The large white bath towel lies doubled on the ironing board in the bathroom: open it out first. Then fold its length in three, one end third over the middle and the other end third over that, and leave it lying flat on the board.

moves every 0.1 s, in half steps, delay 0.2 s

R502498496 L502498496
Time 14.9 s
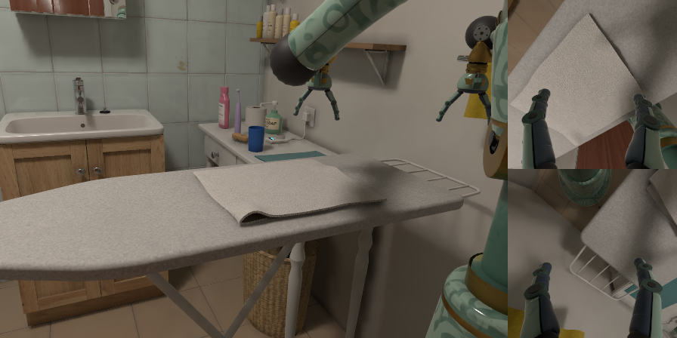C519 R615536445500600500406500534083t500451596i500549597e659503401 L540542470500600500594500466083t500550596i500451597e519508411

hold
L502496496
Re498504504 Le500506504
Re499510506 Le499512506
R501496498e499512506 Le499514508
Re499512506 L501496498e499514508
Re500514509 Le500518509
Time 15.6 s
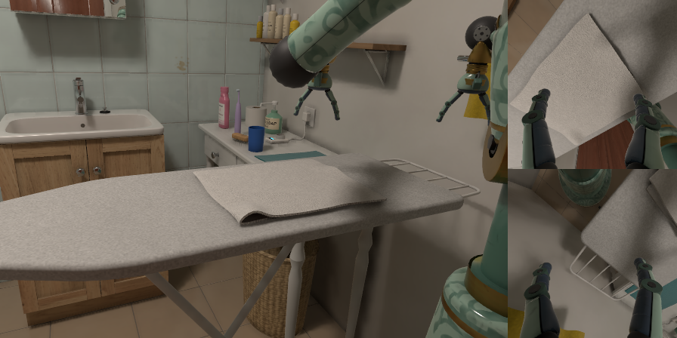C519 R615536445500600500406500534083t500450596i500549597e659505402 L540542470500600500594500466083t500550596i500451597e518510412

Re500518509 Le500522509
Re500520511 Le498522510
R502496496e500520511 Le499524513
Re499522513 Le499526513
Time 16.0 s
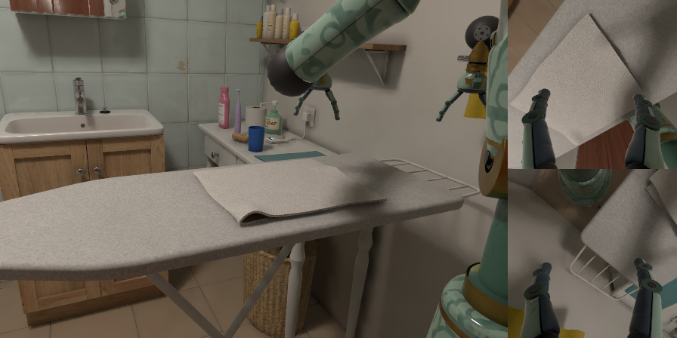C519 R615536445500600500406500534083t500450596i500549597e660509403 L540542470500600500594500466083t500550596i500451597e518515413

Re499524513 Le500528515
Re498524514 Le495524515
Re498522514 Le486514516
Re502516516 Le483506514
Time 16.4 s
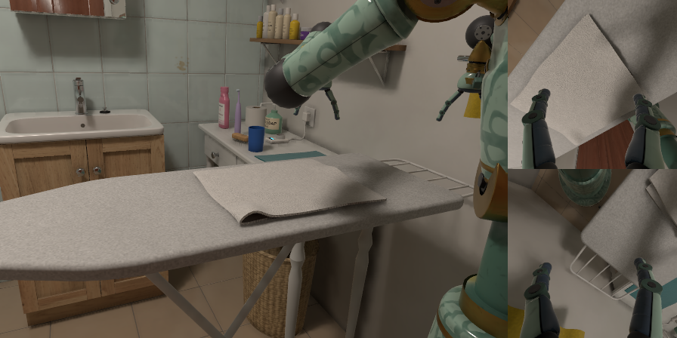C519 R615536445500600500406500534083t500450596i500549597e660514406 L540542470500600500594500466083t500550596i500451597e517520416

Re506508516 Le481502513
Re510502517 Le483500514
Re510502517 Le485502513
Re508502517 Le488504512
